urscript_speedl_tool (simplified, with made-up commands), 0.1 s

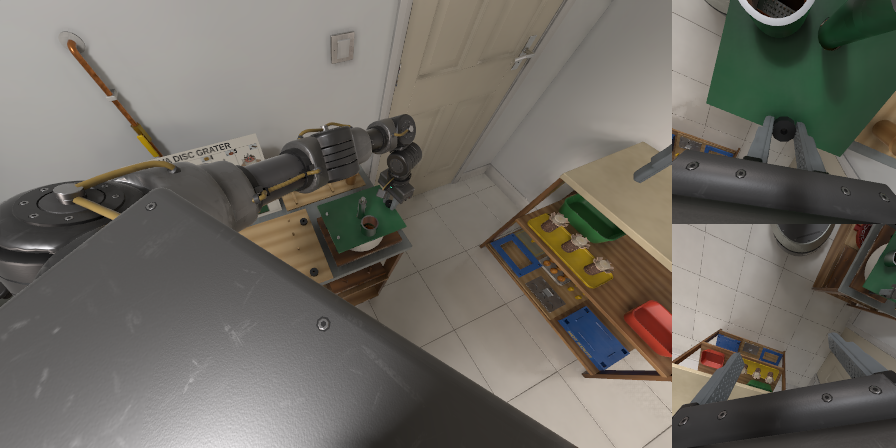R 525 278 225, 0 100 0, -85 0 53, 110. L 188 685 494, 0 100 0, -57 0 82, 27. Base. Head 32 59. Camera 814, 0 86 51, 100 0 0

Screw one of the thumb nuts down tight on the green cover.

right: speedl(in_tool([0.000, 0.000, 0.000, 0.00, 0.00, 0.00]), a=5)
right: rq_move(0)
left: speedl(in_tool([-0.007, -0.001, 0.001, 0.00, -0.01, 2.10]), a=5)
left: rq_move(213)
set_base([0.000, 0.000, 0.00])
set_head([0.00, 0.00])
